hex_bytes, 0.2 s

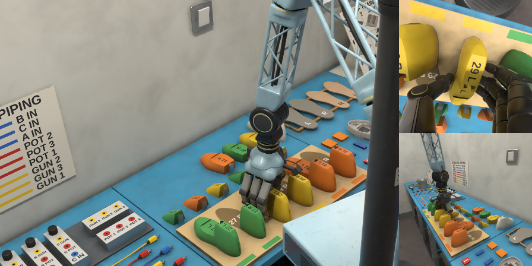R 99 1020 1264, -6 100 2, -64 -2 -77, 48, tips 0 -37 178, 30 50 178, 0 34 180, -30 35 179. Camera 1067, -5 53 85, 100 9 0

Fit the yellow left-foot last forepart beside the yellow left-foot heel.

8008018008008008008AB8006BB80980080080080090B81D8008FD812
